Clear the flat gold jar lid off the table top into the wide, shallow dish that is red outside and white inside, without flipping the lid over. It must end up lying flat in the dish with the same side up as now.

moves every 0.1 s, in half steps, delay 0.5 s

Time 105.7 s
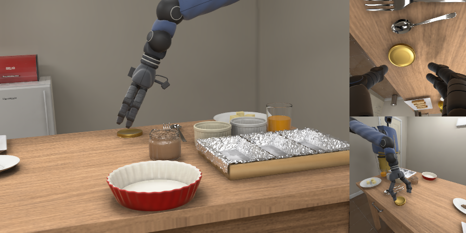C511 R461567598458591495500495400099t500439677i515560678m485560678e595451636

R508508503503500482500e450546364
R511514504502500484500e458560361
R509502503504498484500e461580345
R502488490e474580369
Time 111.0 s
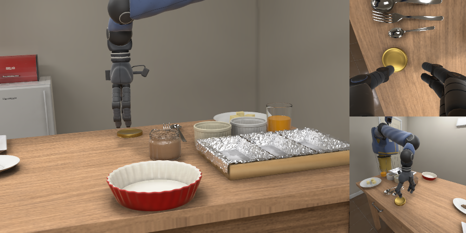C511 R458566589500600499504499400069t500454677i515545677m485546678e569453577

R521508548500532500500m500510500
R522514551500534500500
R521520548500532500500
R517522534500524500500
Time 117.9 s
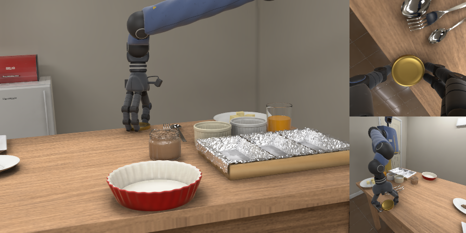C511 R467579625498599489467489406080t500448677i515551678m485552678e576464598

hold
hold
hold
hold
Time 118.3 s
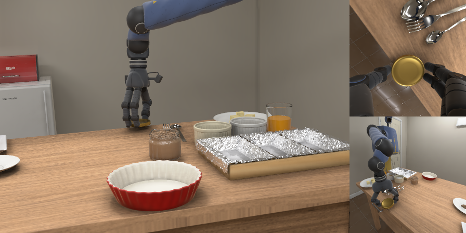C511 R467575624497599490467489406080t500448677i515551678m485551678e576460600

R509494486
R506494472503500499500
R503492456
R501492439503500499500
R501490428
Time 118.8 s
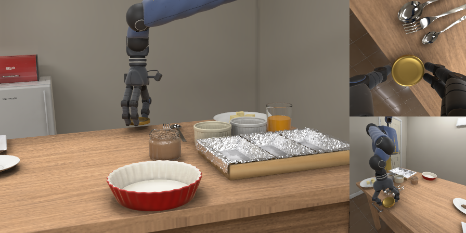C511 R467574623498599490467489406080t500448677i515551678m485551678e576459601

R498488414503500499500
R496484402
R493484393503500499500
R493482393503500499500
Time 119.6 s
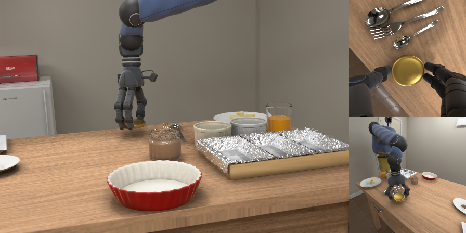C511 R464571601499600492467492406080t500448677i515551678m485551678e574454595

R502482392e486506418
R504482391503500499500
R507482394
R511484391503500499500
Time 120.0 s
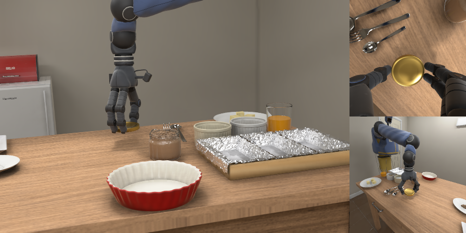C511 R461568578499600494467494406080t500448677i515551678m485551678e571452584

R514486392
R517486391503498499500
R522486395
R525486392
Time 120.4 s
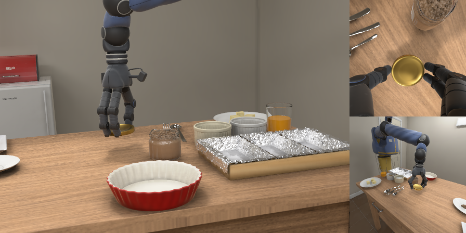C511 R460565556500600496467496406080t500448677i515551678m485551678e568450572

R529488393e499500440
R534490395
R538490397
R543494401
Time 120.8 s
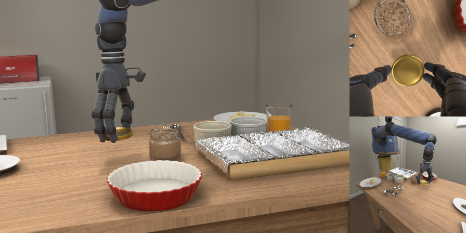C511 R462562533501600498468498405080t500448677i515551678m485551678e567449559

R548496400
R553498402
R558502406e502502467
R558504419
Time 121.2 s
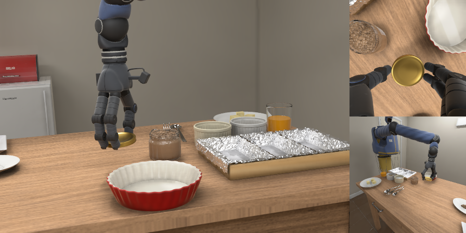C511 R466561513501600498468499405080t500448677i515551678m485551678e567446551

R556504429
R546506445
R540508455
R528506470
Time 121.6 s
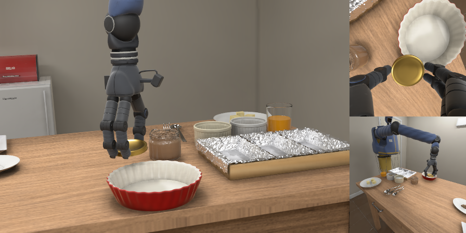C511 R476560489501600498468499405080t500448677i515551678m485551678e567445546

R520504480
R510500489
hold
hold
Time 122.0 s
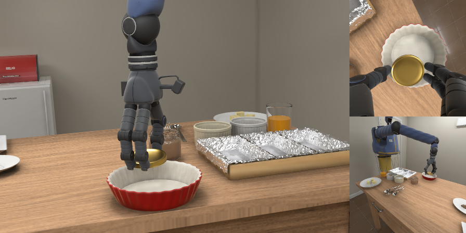C511 R486562476501600499468499405080t500448677i515551678m485551678e567445544

hold
R504496500
R504498500
R501508498
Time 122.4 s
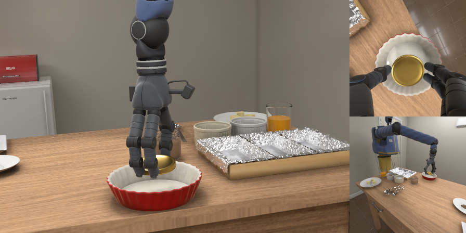C511 R491564470501600498468499405080t500448677i515551678m485551678e567446543

R496522499
R496536499
R499542497
R503536499
R504522501
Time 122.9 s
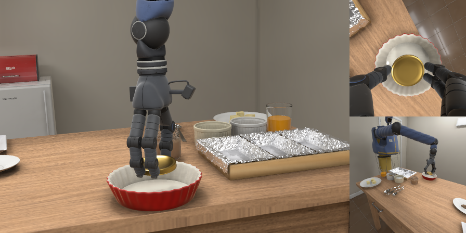C511 R491564470501600498468498405080t500448677i515551678m485551678e567446544

R504512501
R504508500
R503504499
R503502499
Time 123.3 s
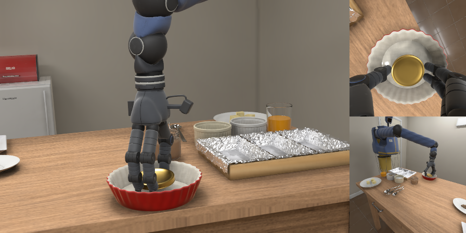C511 R490572469501600498468499405080t500448677i515551678m485551678e567451541

R503500499
hold
hold
hold
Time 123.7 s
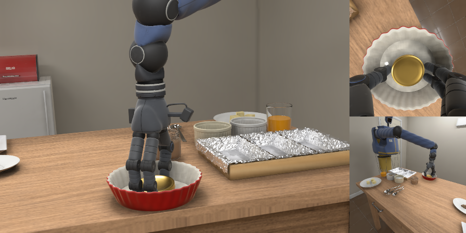C511 R490575470501600498468499405080t500448677i515551678m485551678e567453540

hold
R502498501
R500498500
R500498500
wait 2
R504496500m500498500
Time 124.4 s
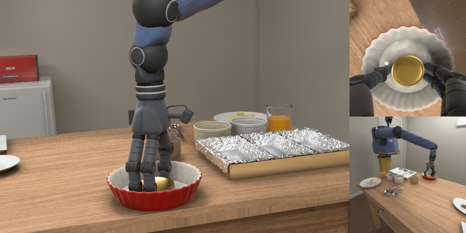C511 R490576470501600498468499405080t500448677i515551678m485551678e567454540

R504494500t500501500i500499500m500499500
R503492499t500499500i500501500m500501500
R503490499t500498500i500502500m500502500
R503484499t500497500i500504500m500503500
R504476500t500496500i500505500m500505500e498490489
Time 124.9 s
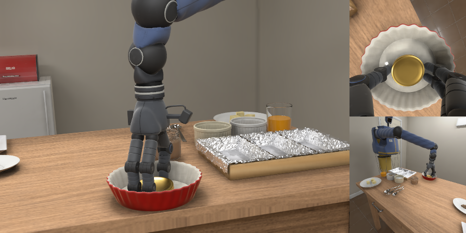C511 R489576470501600498468499405080t500448677i515551678m485551678e567454540

R504460500t500494500i500506500m500506500e499476491
R504442500m500504500e500470494
R503422499
R504412500
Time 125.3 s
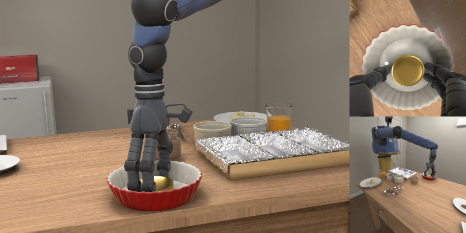C511 R489575470501600498468499405082t500447677i515552678m485552678e567454540

R504418500e504446489
R503424499e505446481
R503442499e504466482
R503458497
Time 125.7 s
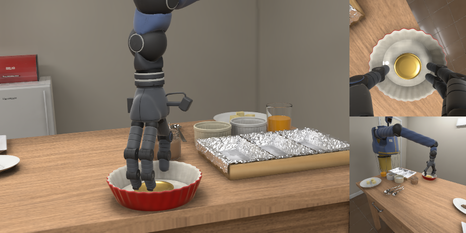C511 R489568470501600498468498405093t500442677i515557678m485558678e567448542

R504480500
hold
hold
hold
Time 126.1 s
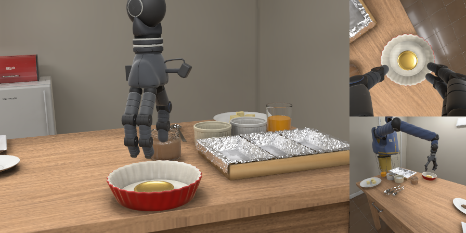C511 R489553470500600498468498405095t500441677i515558678m485558678e568436543

hold
hold
hold
hold
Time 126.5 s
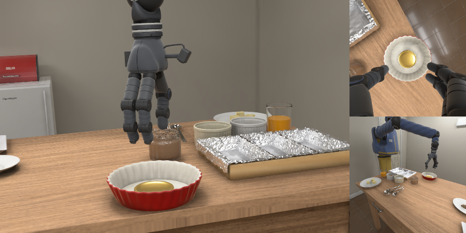C511 R489546470501600498468498405095t500441677i515558678m485558678e568432544

hold
hold
hold
hold
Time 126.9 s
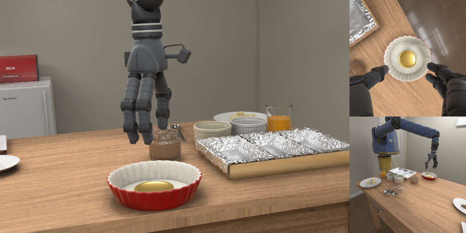C511 R489546470501600498468498405095t500441677i515558678m485558678e568432543

hold
hold
hold
hold
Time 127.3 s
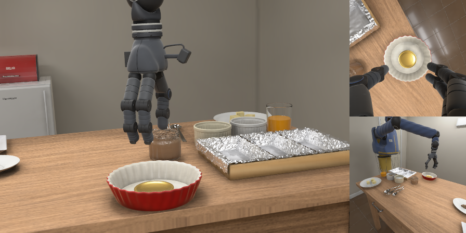C511 R489546470501600498468498405095t500441677i515558678m485558678e568432543

done
